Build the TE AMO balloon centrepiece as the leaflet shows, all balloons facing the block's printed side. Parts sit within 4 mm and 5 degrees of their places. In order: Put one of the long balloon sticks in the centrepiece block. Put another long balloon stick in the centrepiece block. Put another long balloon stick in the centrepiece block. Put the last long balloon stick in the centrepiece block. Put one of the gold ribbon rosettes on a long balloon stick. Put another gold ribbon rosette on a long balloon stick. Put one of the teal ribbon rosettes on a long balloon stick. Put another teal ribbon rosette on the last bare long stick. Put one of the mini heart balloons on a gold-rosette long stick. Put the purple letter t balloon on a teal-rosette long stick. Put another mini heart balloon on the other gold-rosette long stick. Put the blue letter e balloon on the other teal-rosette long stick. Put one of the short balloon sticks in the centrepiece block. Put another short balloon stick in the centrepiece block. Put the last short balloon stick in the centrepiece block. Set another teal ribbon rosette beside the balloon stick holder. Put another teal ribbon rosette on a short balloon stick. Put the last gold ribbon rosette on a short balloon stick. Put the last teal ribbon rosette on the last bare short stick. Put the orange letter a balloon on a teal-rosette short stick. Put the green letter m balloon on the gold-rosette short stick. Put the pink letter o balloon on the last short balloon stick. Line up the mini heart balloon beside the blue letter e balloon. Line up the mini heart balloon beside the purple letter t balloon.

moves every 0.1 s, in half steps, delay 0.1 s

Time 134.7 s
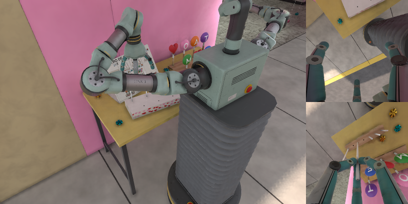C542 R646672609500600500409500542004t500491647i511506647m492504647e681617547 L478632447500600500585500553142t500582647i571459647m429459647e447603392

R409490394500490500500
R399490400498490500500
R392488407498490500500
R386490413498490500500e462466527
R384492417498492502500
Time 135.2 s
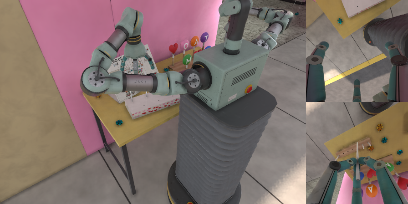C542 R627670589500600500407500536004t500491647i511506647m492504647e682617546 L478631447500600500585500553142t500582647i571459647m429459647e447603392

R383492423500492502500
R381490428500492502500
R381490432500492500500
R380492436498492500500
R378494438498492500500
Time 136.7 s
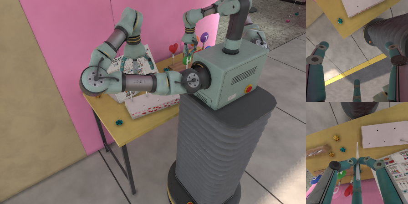C542 R550670553501600500402501520004t500491647i511506647m492504647e618597564 L477632447500600500585500553142t500582647i571459647m429459647e447603392

R369510456500490502500
R369510456500492502500
R371514458500492502500
R377516460500492502500
R387522463500492502500
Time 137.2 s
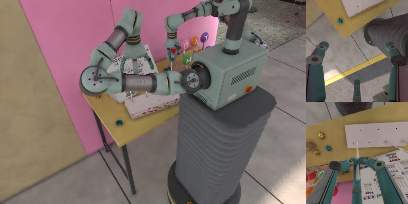C542 R523672545501600500401501514004t500491647i511506647m492504647e590599558 L477632447500600500585500553142t500582647i571459647m429459647e447603392

R418532473
R451540483
R479532491
R496518496
hold
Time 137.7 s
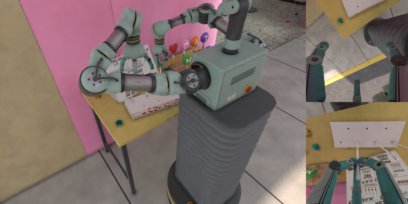C542 R506679540501600500401501511004t500491647i511506647m492504647e575606552 L477632447500600500585500553142t500582647i571459647m429459647e447603392

hold
hold
hold
R502498500
hold
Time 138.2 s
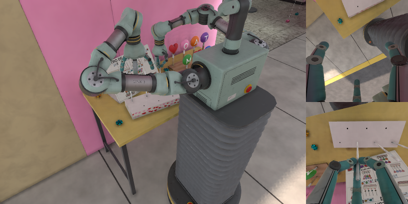C542 R506680539500600500401500511004t500491647i511506647m492504647e574606552 L477632447500600500585500553142t500582647i571459647m429459647e447603392

hold
hold
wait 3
R506498502
hold
hold
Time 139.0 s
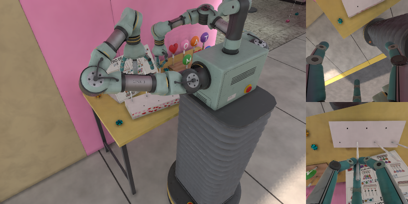C542 R506680540500600500401500511004t500491647i511506647m492504647e574606552 L477632447500600500585500553142t500582647i571459647m429459647e447603392

hold
hold
R504508500
R504520502
R506528502
R506526502
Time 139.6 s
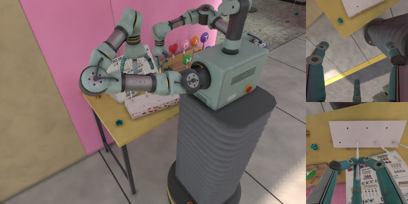C542 R507681540500600500401500511004t500491647i511506647m492504647e574607553 L477632447500600500585500553142t500582647i571459647m429459647e447603392

R504516500
R504508500
hold
hold
hold
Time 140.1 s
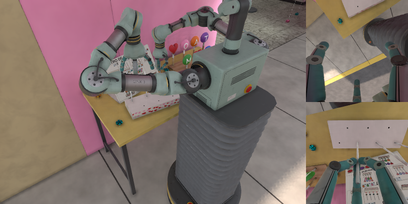C542 R507685540500600500401500511004t500491646i510506646m493504647e574610553 L477632447500600500585500553142t500582647i571459647m429459647e447603392

hold
hold
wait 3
R502484500
R502472500
R502470498
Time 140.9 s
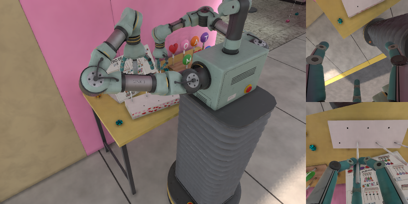C542 R507684540500600500401500511004t500491647i510506647m493504647e575609553 L477632447500600500585500553142t500582647i571459647m429459647e447603392

R502476498
hold
hold
hold
hold
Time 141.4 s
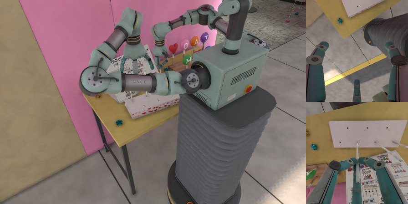C542 R507681540500600500401500511004t500491647i510506647m493504647e575607553 L477632447500600500585500553142t500582647i571459647m429459647e447603392

hold
Rm502500499
hold
hold
R502508498
R500518498
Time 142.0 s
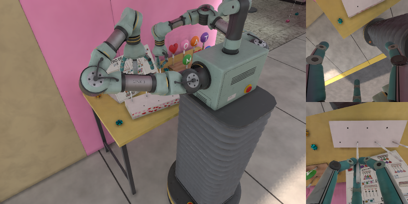C542 R507681540500600500401500511004t500491647i510506647m493504647e575607553 L477632447500600500585500553142t500582647i571459647m429459647e447603392

R500524498
R500522500
R502518500
R502516500
hold
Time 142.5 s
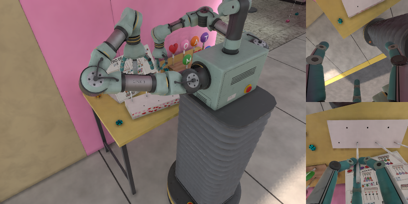C542 R506685540500600500401500511004t500491646i510506647m493504647e574610553 L477632447500600500585500553142t500582647i571459647m429459647e447603392

Ri499497499
R502502500
hold
hold
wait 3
R504484498
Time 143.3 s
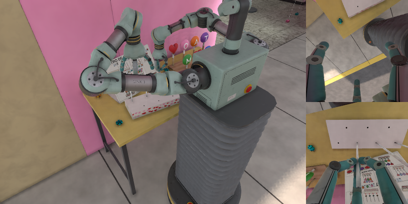C542 R506687540500600500401500511004t500491647i511506646m493504647e573611553 L477632447500600500585500553142t500582647i571459647m429459647e447603392

R504470498
R502466500
R504474500
R504484500
hold
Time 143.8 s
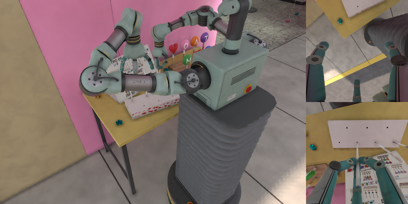C542 R506683540500600500401500511004t500491647i511506647m493504647e574609553 L477632447500600500585500553142t500582647i571459647m429459647e447603392

hold
hold
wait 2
Ri497499499
hold
hold
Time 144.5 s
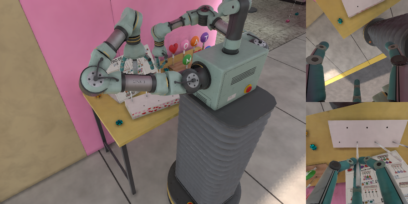C542 R506682540500600500401500511004t500491647i511506647m493504647e574608553 L477632447500600500585500553142t500582647i571459647m429459647e447603392

R506502494
R507506490
R507506490
hold
hold
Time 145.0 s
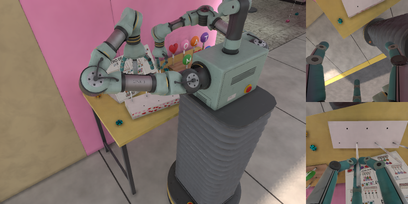C542 R507683539500600500401500511004t500491647i511506647m493504647e574608553 L477632447500600500585500553142t500582647i571459647m429459647e447603392

hold
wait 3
R502508498
R502518496
R502526496
R504524496
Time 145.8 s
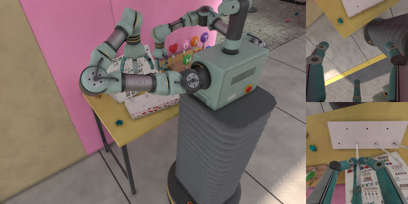C542 R506685539500600500401500511004t500491647i511506647m493504647e574609553 L477632447500600500585500553142t500582647i571459647m429459647e447603392

R504518498
hold
hold
hold
hold
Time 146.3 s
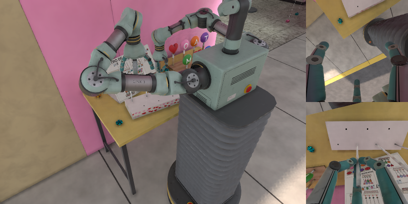C542 R506688539500600500401500511004t500491647i511506647m493504647e573612553 L477632447500600500585500553142t500582647i571459647m429459647e447603392

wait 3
R504512500
R504526502
R506534502498500502500
R506534502
R506528502
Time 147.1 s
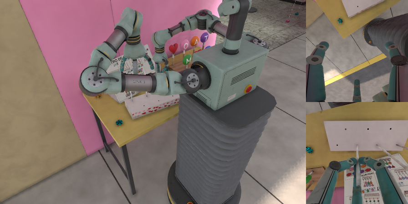C542 R507693539500600500401500511004t500491647i511506647m493504647e573614554 L477632447500600500585500553142t500582647i571459647m429459647e447603392

R504524500
hold
R502506500
hold
hold
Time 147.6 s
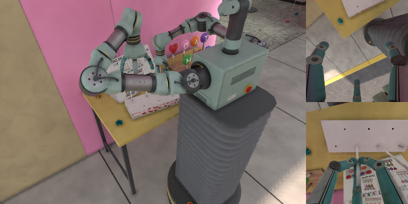C542 R507697539500600499401500511004t500491647i511506647m493504647e573618554 L477632447500600500585500553142t500582647i571459647m429459647e447603392

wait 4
Rt500501500i499499500m500499500
Rt500499500i499500500m501500500
Rt500498500i501501500m499501500
Rt500497500i503501500m497502500
Rt500496500i504502500m496502500
Rt500492500i507504500m491505500
Rt500491500i507504500m490505500
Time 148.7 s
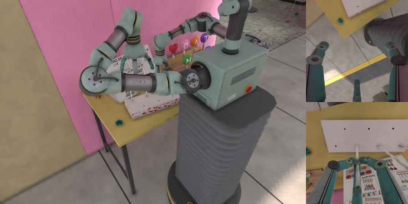C542 R507697539500600499401500511009t500488647i513508647m491506647e573618554 L477632447500600500585500553142t500582647i571459647m429459647e447603392

Ri504503500
Rt500496500i502501500
hold
R504482500
R504456500
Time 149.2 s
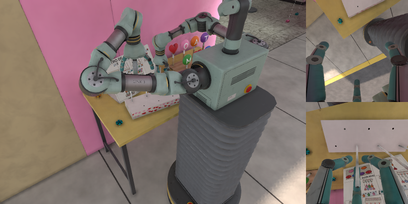C542 R507697539500600499401500511027t500478647i519511647m481511647e573618554 L477632447500600500585500553142t500582647i571459647m429459647e447603392

R506428500
R508404499
R522394503500498500500
R549394509
R577406519500496500500
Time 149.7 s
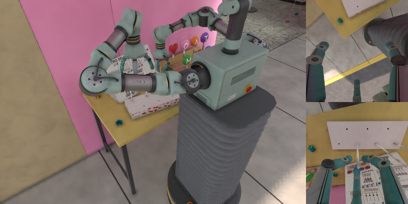C542 R508681539499600499401499510028t500478647i519511647m481511647e578606554 L477632447500600500585500553142t500582647i571459647m429459647e447603392

R604420529500496500500
R619434538500494498500
R627448544
R631462548500494498500
R634476549
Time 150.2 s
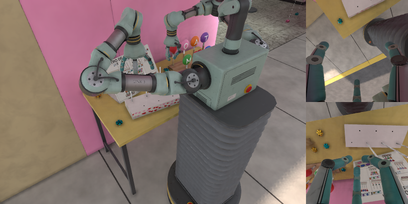C542 R527668545499600500400499507028t500478647i519511647m481511647e596597559 L477632447500600500585500553142t500582647i571459647m429459647e447603392

R634486553500496500500
R632490560500496500500
R631494566500496500500
R631498572500496498500
R629504574500496498500
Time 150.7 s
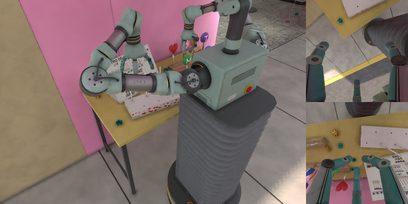C542 R553664557499600500400499504028t500478647i519511647m481511647e624597564 L477632447500600500585500553142t500582647i571459647m429459647e447603392

R627508574500496498500
R625512572500496500500
R623514572500496500500
R621514572500496500500
R619514574500496498500
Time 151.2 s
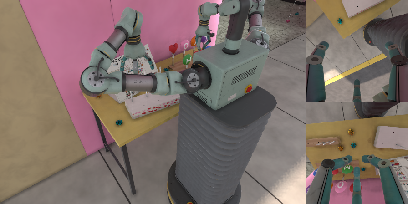C542 R579666571499600499400499501028t500478647i519511647m481511647e650604562 L477632447500600500585500553142t500582647i571459647m429459647e447603392

R619514576500496498500
R621516574502496498500
R623518574
R623518574502496500500
R621516578
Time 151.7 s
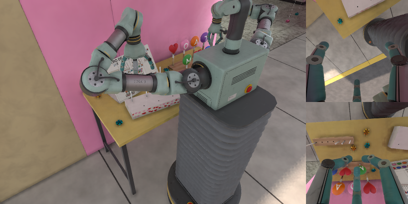C542 R604670587499600499400499499028t500478647i519511647m481511647e667613556 L478632447500600500585500553142t500582647i571459647m429459647e447603392

R621512578500496500500
R619508580
R619502580502496498500
R619500580
R621500576502496498500
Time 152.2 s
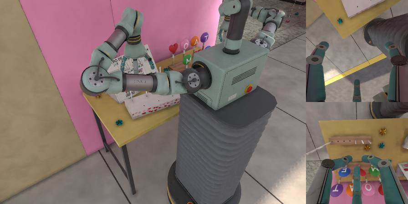C542 R628673603499600499400499496028t500478647i519511647m481511647e676618551 L478632447500600500585500553142t500582647i571459647m429459647e447603392

R621498574
R619496572502496500500
R608494565
R592494554
R567496538
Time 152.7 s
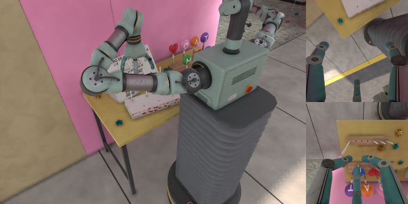C542 R653673619499600499400499493028t500478647i519511647m481511647e675620552 L478631447500600500585500553142t500582647i571459647m429459647e447603392

hold
hold
R504496500
hold
hold
